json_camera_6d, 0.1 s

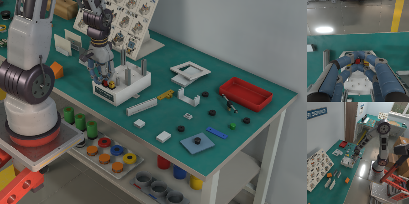R -190 -86 1787, -1 80 60, -75 -41 52, 0, tips 18 -3 146, 18 6 146, -18 4 146, -18 -5 146. Base. Camera 1100, 2 -80 -59
{"arm": {"position": [-0.190, -0.086, 1.787], "rotation": [-0.661, 0.444, -0.605, -0.750, -0.405, 0.523], "gripper": 0.000, "thumb": [0.018, -0.003, 0.146], "index": [0.018, 0.006, 0.146], "middle": [-0.018, 0.004, 0.146], "ring": [-0.018, -0.005, 0.146]}, "base": [0.000, 0.000, 0.000]}

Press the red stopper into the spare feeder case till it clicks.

{"arm": {"position": [-0.192, -0.091, 1.785], "rotation": [-0.661, 0.438, -0.609, -0.751, -0.405, 0.522], "gripper": 0.000, "thumb": [0.018, 0.026, 0.124], "index": [0.018, -0.037, 0.112], "middle": [-0.018, -0.037, 0.112], "ring": [-0.018, 0.036, 0.113]}, "base": [0.000, 0.000, 0.000]}
